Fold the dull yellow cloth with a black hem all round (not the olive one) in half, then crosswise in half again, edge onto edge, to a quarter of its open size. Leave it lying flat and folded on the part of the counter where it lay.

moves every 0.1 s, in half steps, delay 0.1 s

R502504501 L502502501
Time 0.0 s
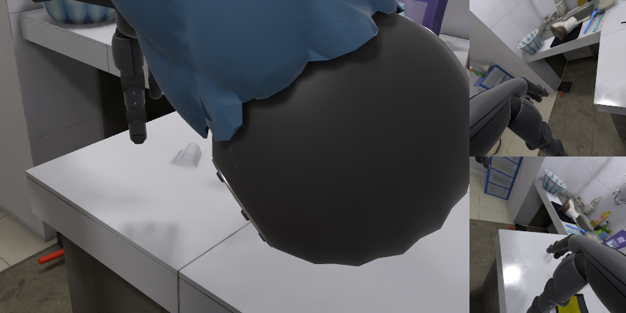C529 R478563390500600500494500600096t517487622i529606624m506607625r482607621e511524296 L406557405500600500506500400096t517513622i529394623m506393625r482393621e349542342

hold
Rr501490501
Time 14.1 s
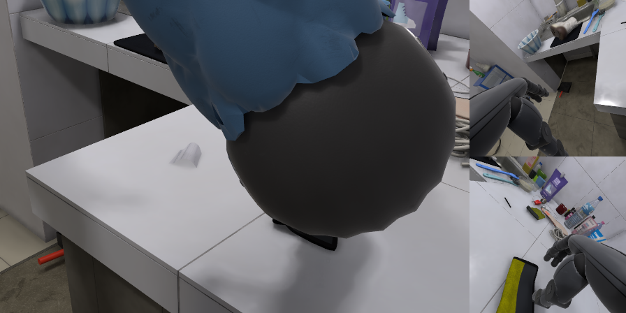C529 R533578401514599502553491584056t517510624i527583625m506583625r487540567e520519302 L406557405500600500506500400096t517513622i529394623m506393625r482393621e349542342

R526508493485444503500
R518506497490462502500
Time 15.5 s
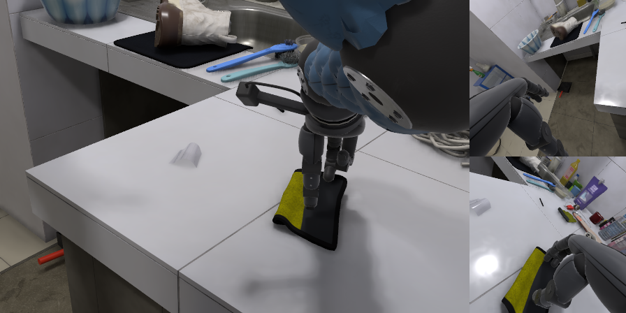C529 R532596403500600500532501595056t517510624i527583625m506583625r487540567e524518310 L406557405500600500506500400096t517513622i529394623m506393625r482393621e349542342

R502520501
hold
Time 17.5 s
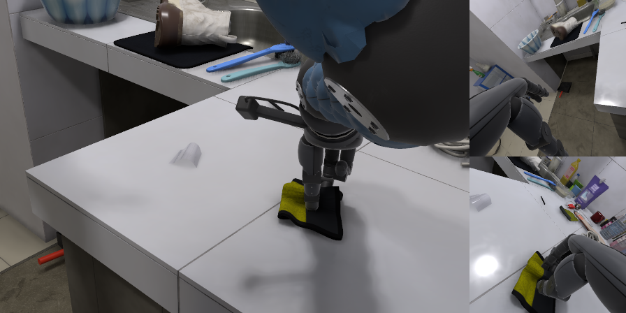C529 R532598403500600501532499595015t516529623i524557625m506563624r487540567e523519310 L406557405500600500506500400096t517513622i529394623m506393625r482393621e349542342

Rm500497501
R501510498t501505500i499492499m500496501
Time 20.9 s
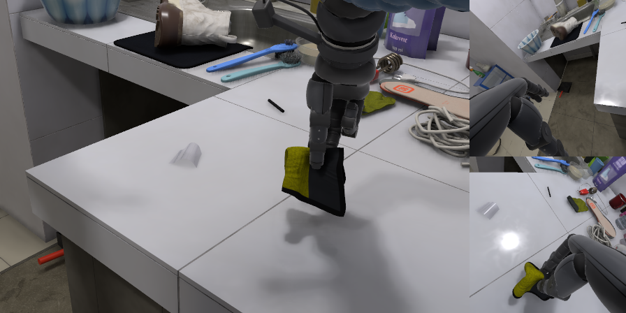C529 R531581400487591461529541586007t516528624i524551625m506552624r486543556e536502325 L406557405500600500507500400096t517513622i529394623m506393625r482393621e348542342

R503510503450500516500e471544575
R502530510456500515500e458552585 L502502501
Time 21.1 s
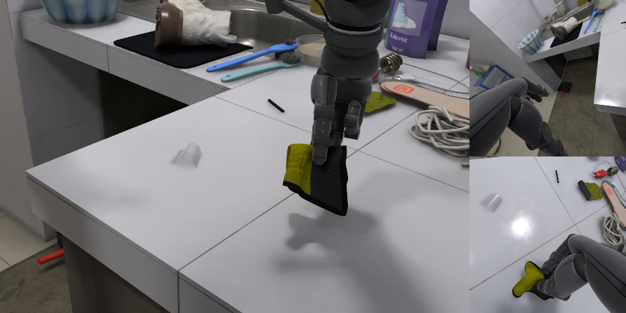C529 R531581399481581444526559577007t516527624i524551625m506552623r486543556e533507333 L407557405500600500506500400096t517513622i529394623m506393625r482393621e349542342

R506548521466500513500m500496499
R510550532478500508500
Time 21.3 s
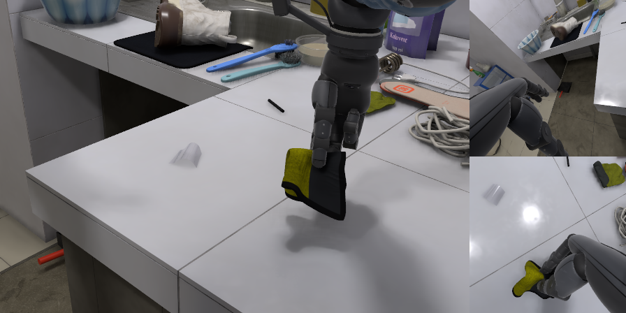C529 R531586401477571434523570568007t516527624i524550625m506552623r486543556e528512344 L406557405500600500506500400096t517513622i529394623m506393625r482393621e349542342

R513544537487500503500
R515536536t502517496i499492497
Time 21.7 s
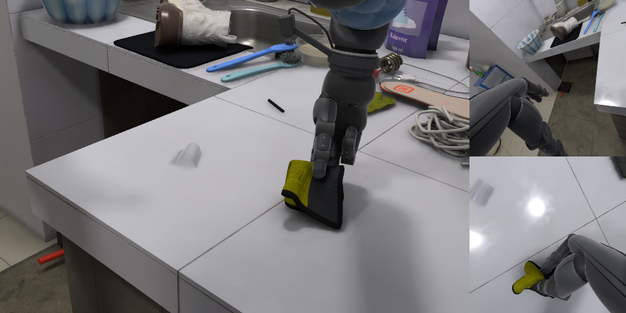C529 R534593408476567430521574563007t516527625i524550625m506551624r486543556e519515360 L406557405500600500507500400096t517513622i529394623m506393625r482393621e348542342

R510524529500500500500
R509516518
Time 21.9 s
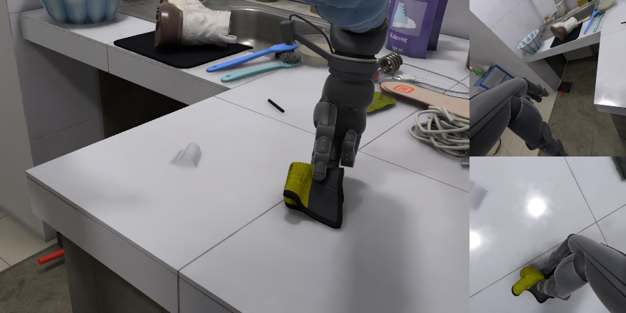C529 R534595411476567430521575563007t516527625i524550625m506551624r486543556e515514366 L406557405500600500507500400096t517513622i529394623m506393625r482393621e348542342

hold
R503506503
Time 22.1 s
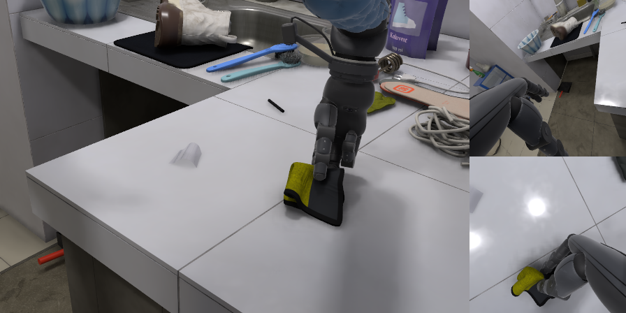C529 R535596412476567430521575563007t516527625i524550625m506551624r486543556e514514368 L406557405500600500506500400096t517513622i529394623m506393625r482393621e349542342

hold
hold
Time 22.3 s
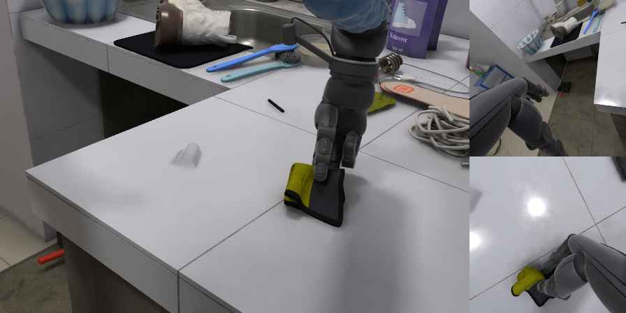C529 R535596412476567430521574563007t516527625i524550625m506551624r486543556e514514368 L406557405500600500506500400096t517513622i529394623m506393625r482393621e349542342

R502504501500498500500
R503502500t502513497i500498499m500501499r500499502
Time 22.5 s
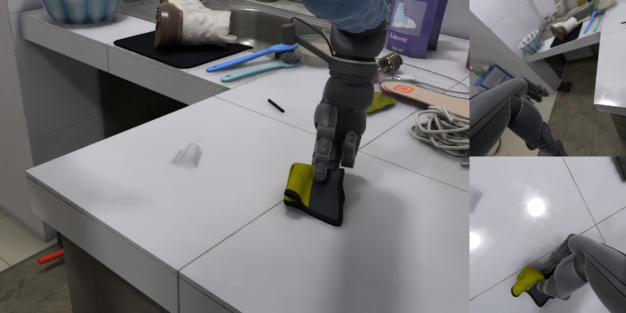C529 R535596412476567430521574563007t516527625i524550625m506551624r486543556e514514368 L406557405500600500506500400096t517513622i529394623m506393625r482393621e349542342

Rt501504499i501510501m500511501r500499505
R502502504500500500500t501496499i502518500m500516500r500498508
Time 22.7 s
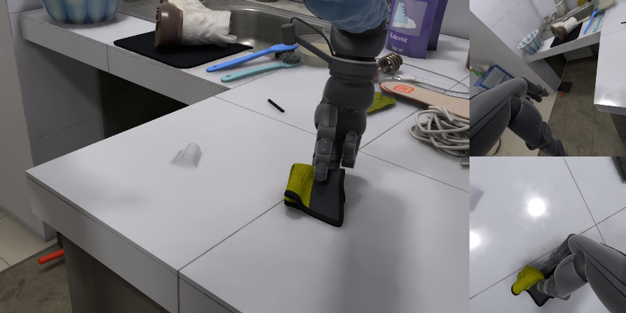C529 R535596411477567430521574564009t516529624i524554626m506555624r487542559e514514367 L406557405500600500506500400096t517513622i529394623m506393625r482393621e349542342

R500500503501500498500t501493499i502518499m500517500r500500506
Ri501513499r500499505
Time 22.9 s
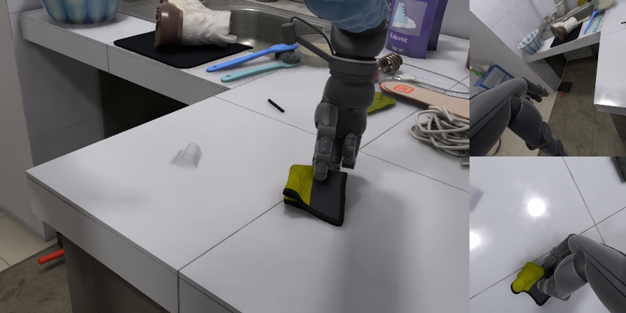C529 R535595412477568430521574564025t517525624i525566625m506567624r487541564e515514366 L406557405500600500506500400096t517513622i529394623m506393625r482393621e349542342

R502502501503500500500t500497500i501505500m500505501r500499503
R503500505i500501500
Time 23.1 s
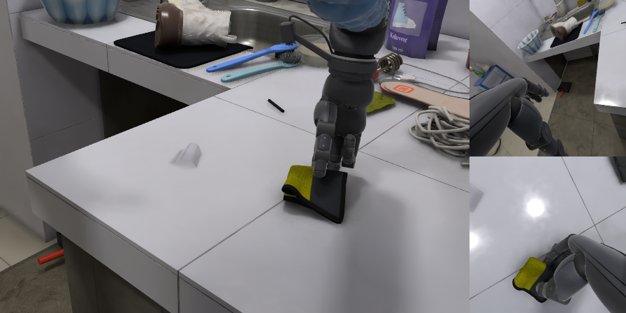C529 R535595412477568431522573565032t517522623i526572625m506570624r487541566e516514365 L406557405500600500506500400096t517513622i529394623m506393625r482393621e349542342

R505500507
R507500511501500498500
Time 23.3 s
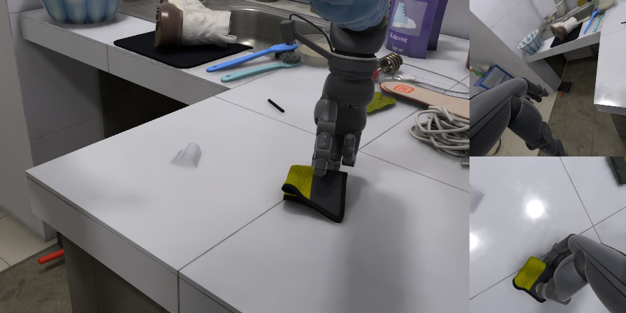C529 R535594412477569431522573565033t517522624i526571625m506572625r487540567e516514365 L406557405500600500506500400096t517513622i529394623m506393625r482393621e349542342

R509496523504500498500
R512492536507500498500
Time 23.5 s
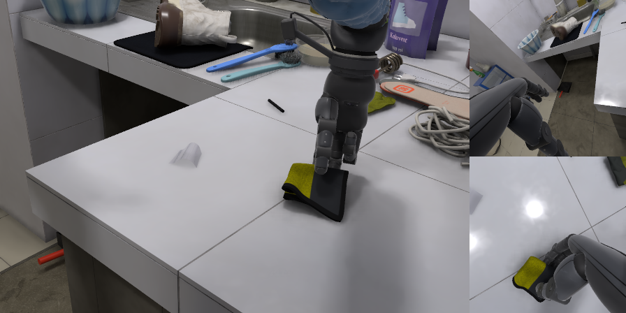C529 R536594414478570432522572566033t517522624i526571625m506572625r487540567e515513366 L406557405500600500506500400096t517513622i529394623m506393625r482393621e349542342

R512480533514500496500
R509468526521500494500
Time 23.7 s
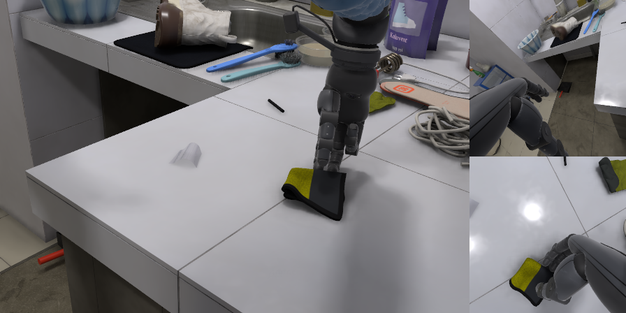C529 R537592418479573436523568570033t517522624i526571625m506572625r487540567e516512367 L406557405500600500506500400096t517513622i529394623m506393625r482393621e349542342

R510464513526500491500
R504464501529500490500
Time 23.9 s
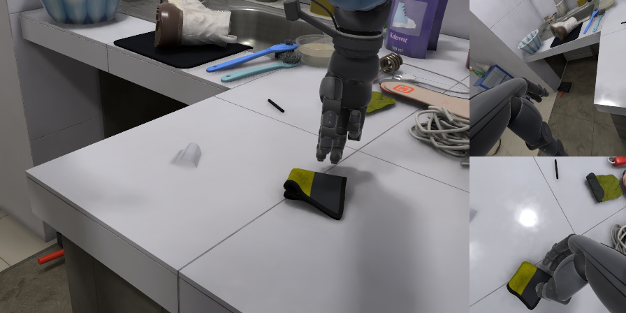C529 R538587420482580443526560576033t517522624i526571625m506572625r487540567e521513359 L406557405500600500506500400096t517513622i529394623m506393625r482393621e349542342

R501462490532500490500
R500462487532500490500e554466410
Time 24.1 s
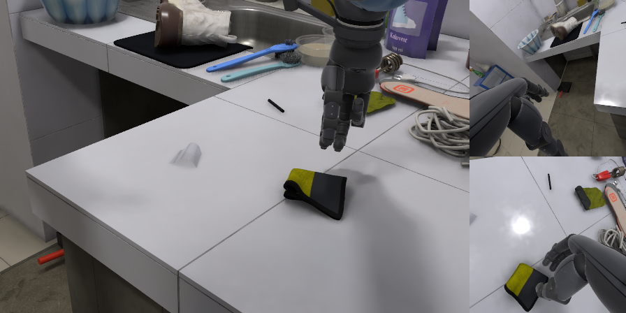C529 R538583419486587453528549583033t517522624i526571625m506572625r487540567e527512348 L406557405500600500506500400096t517513622i529394623m506393625r482393621e349542342

R501472477530498489500e550456414
R503488466528498485500e542456415
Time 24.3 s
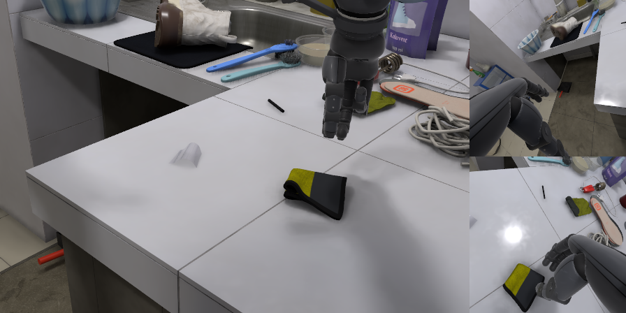C529 R538579417490593464530537588033t517522624i526571625m506572625r487540567e533506338 L406557405500600500506500400096t517513622i529394623m506393625r482393621e348542342

R500498459528498485500e531460416
R497498456527498486500e513480412
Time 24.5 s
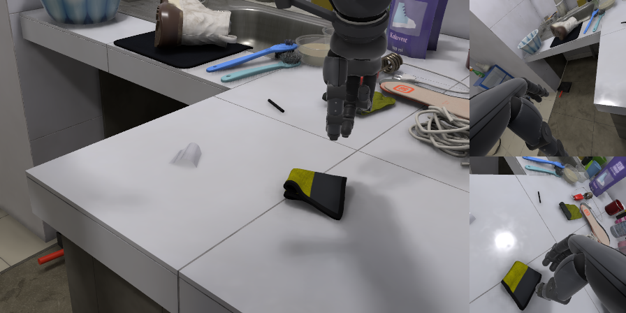C529 R538578413497597475531525592033t517522624i526571625m506572625r487540567e536502329 L406557405500600500506500400096t517513622i529394623m506393625r482393621e348542342

R499506448528498485500e488514396
R504512439531498482500e464538381
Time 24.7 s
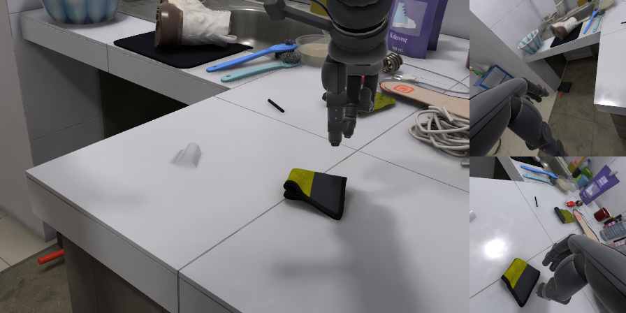C529 R538578408502599486531513594033t517522624i526571625m506572625r487540567e535503318 L406557405500600500506500400096t517513622i529394623m506393625r482393621e348542342

R508510450524500484500e465530408
R508508475e482514459
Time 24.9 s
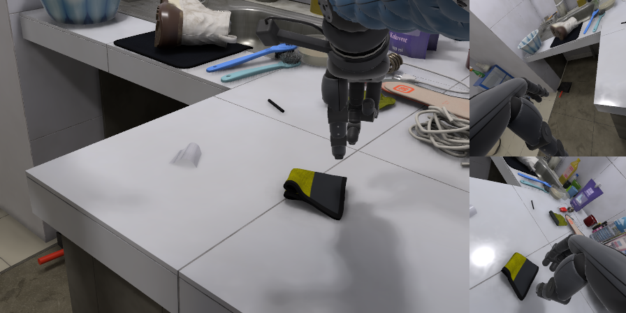C529 R539578402509600496531501595033t517522624i526571625m506572625r487540567e531506308 L406557405500600500507500400096t517513622i529394623m506393625r482393621e348542342

L502504504
hold
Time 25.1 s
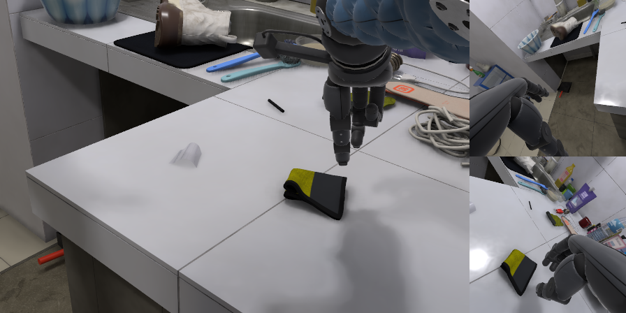C529 R539579401510599497532500595033t517522624i526571625m506572625r487540567e531507306 L406557405500600500506500400096t517513622i529394623m506393625r482393621e348542342

hold
hold
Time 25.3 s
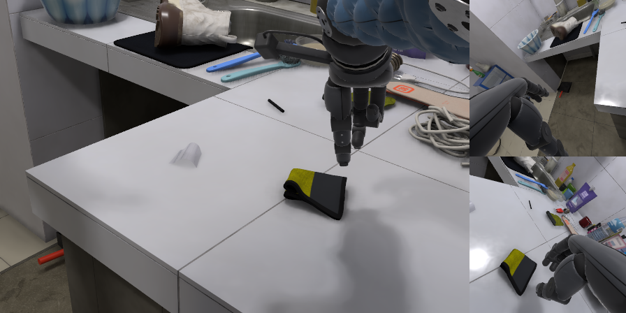C529 R539579401510599497532500595033t517522624i526571625m506572625r487540567e531507306 L406557405500600500506500400096t517513622i529394623m506393625r482393621e349542342

R502506501
R502506501
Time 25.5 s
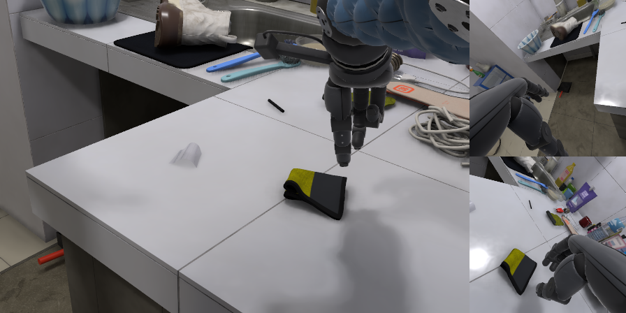C529 R539579401510599497532500595033t517522624i526571625m506572625r487540567e531507306 L406557405500600500506500400096t517513622i529394623m506393625r482393621e348542342

R502506501
hold
hold
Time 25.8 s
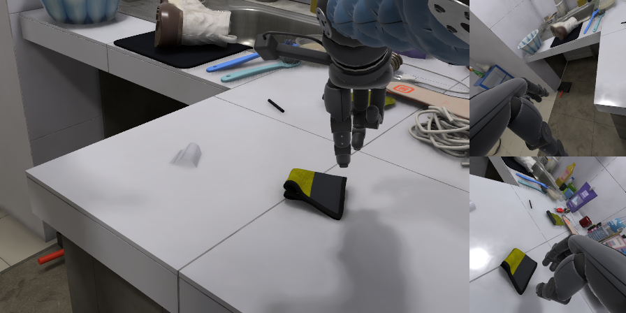C529 R539579401510599497532500595033t517522624i526571625m506572625r487540567e531507306 L406557405500600500507500400096t517513622i529394623m506393625r482393621e348542342

R499506504t500501500i500499500m500499500
R485516518502500504500
R469528537504500508500t500505499i500498499m500497499r500500499
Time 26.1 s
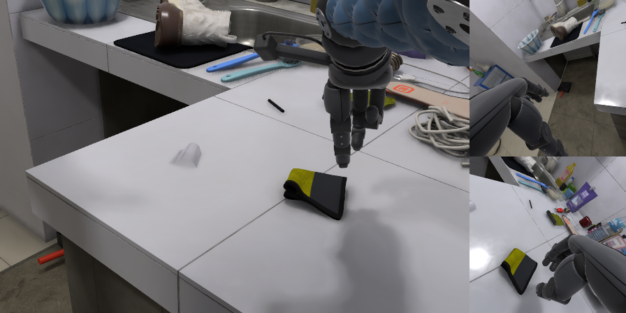C529 R538580402509600497532500595032t517523624i526571625m506571625r487540567e530509308 L406557405500600500507500400096t517513622i529394623m506393625r482393621e348542342

R463536545502500510500t500502500i500498500m500497500r500500501
R464538543502500510500i500499500m500499500r500500501
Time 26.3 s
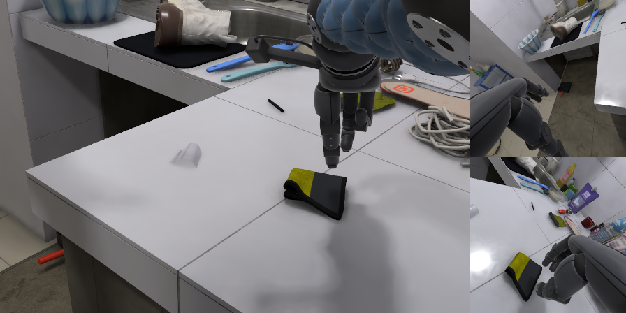C529 R534583406506600498532500595028t517525623i526569624m506570624r487540566e528513312 L406557405500600500507500400096t517513622i529394623m506393625r482393621e348542342

R475544534504500508500t500504499i500498500m500498499r500500499
R481548523503500505500t500499500i500501500m500499500r500500499
